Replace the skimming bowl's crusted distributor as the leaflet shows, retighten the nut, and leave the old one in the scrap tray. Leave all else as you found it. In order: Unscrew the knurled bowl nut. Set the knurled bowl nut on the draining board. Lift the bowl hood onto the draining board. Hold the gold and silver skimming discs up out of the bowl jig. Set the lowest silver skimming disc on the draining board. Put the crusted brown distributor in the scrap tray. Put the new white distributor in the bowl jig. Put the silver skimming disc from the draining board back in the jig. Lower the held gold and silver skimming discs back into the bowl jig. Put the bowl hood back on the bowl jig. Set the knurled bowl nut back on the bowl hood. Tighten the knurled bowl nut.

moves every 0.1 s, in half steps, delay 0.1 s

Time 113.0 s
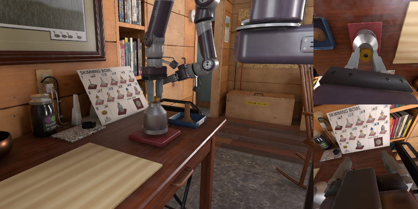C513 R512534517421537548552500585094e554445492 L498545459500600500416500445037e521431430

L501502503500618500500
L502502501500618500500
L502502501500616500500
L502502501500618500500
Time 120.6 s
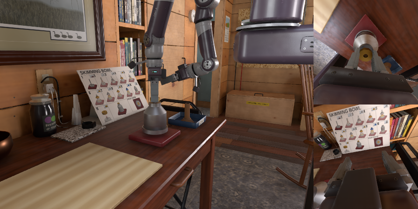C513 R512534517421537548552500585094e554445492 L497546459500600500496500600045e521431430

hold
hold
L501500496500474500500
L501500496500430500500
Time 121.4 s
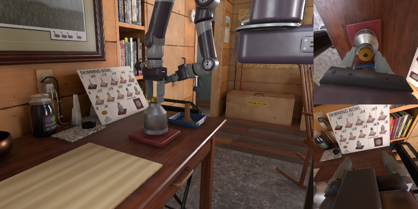C513 R512534517421537548552500585094e554445492 L498546460500600500422500563057e521431430

L501500498500386500500
L501500498500386500500
L501502498500384500500
L501502498500382500500
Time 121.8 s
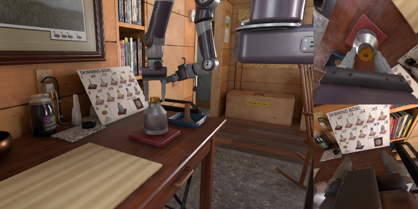C513 R512534517421537548552500585094e554445492 L498546459500600500401500485057e521431430

L503502499500384500500
L503502499500384500500
L501502498500384500500
L501500498502384501500
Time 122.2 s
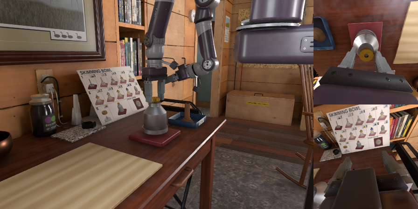C513 R512534517421537548552500585094e554445492 L498546460500600499446500416057e521431430

L501500498502384501500
L501502498500384500500
L501502498500386500500
L501502498500384500500
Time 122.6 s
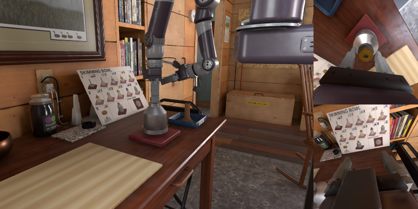C513 R512534517421537548552500585094e554445492 L498546460500600500526500404057e521431430

L503500499500386500500
L503500499500386500500
L501500498502384501500
L501502498502384501500
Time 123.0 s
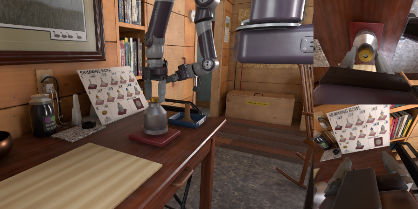C513 R512534517421537548552500585094e554445492 L498546460500600500589500455057e521431430

L501502498500410500500
L503502499500456500500
L501502498500488500500
hold
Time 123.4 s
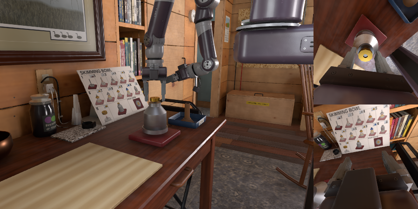C513 R512534517421537548552500585094e554445492 L498546460500600500600500495057e521431430

L501502498500500500469
hold
hold
hold
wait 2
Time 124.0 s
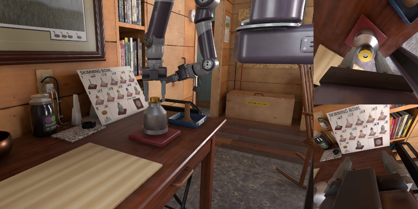C513 R512534517421537548552500585094e554445492 L498546460500600500600500495037e521431430

hold
hold
L503500499500526500500
L503500499500570500500
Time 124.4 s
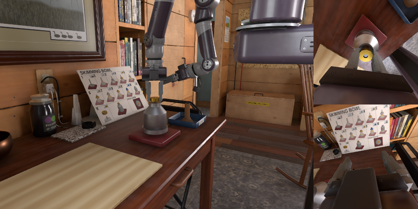C513 R512534517421537548552500585094e554445492 L498546460500600500599500488037e521431430

L503502499500602500500
L503502499500614500500
L501502498500616500500
L501502498500616500500
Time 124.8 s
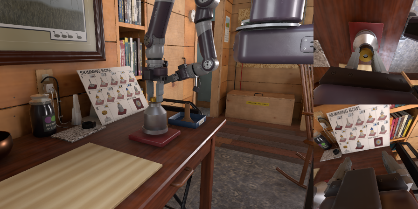C513 R512534517421537548552500585094e554445492 L498546459500600500562500422037e521431430

L500502500500616500500
L500502500500616500500
L500502500500614500500
L500502500500616500500
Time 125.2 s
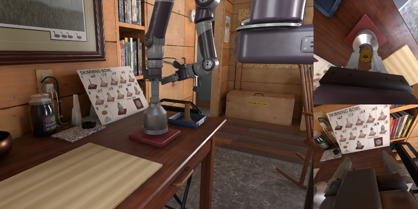C513 R512534517421537548552500585094e554445492 L498546459500600500483500401037e521431430

L500502500500616500500
L499502502500614500500
L499502502500616500500
L501502503500616500500
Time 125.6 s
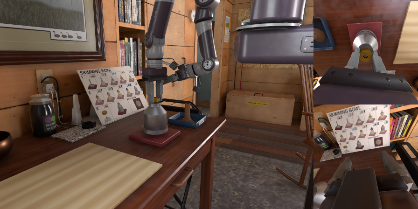C513 R512534517421537548552500585094e554445492 L498546459500600500416500446037e521431430

L501502503500616500500
L501502503500616500500
L501502503500616500500
L501502503500616500500
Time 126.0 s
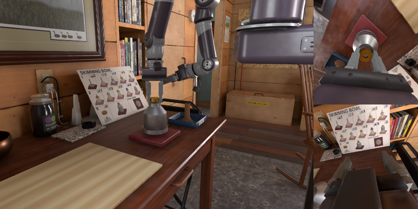C513 R512534517421537548552500585094e554445492 L498546459500600500404500526037e521431430

L503502503500616500500
L504502501500616500500
L504502501500616500500
L504502501500616500500
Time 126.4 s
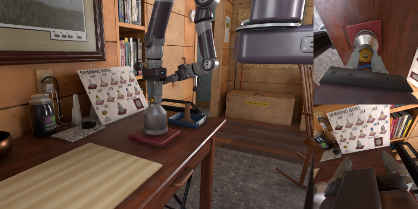C513 R512534517421537548552500585094e554445492 L497547459500600500455500589037e521431430

L504502501500592500500
L504502501500546500500
L504502501500514500500
hold
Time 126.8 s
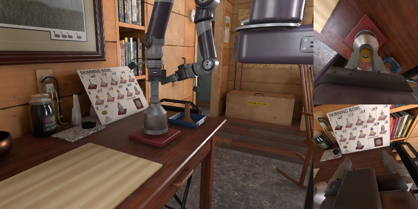C513 R512534517421537548552500585094e554445492 L497547459500600500495500600037e521431430

hold
L504502501500498500520
hold
hold
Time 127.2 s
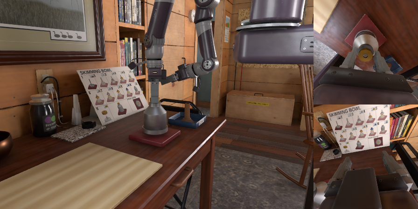C513 R512534517421537548552500585094e554445492 L498547460500600500495500600057e521432430

hold
L501502496500476500500
L501502496500430500500
L501502498500398500500
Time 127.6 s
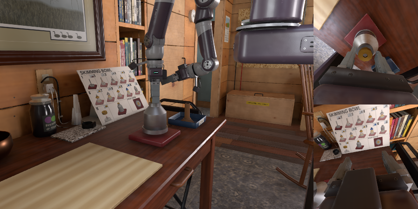C513 R512534517421537548552500585094e554445492 L498547460500600500473500596057e521432430

L501500498500386500500
L501500498500384500500
L503500499500384500500
L503502499500386500500
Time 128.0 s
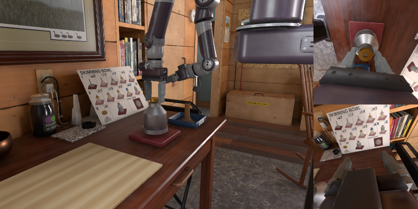C513 R512534517421537548552500585094e554445492 L498547460500600500411500545057e521431430

L501502498500384500500
L501502498500384500500
L501500498500384500500
L501500498500386500500
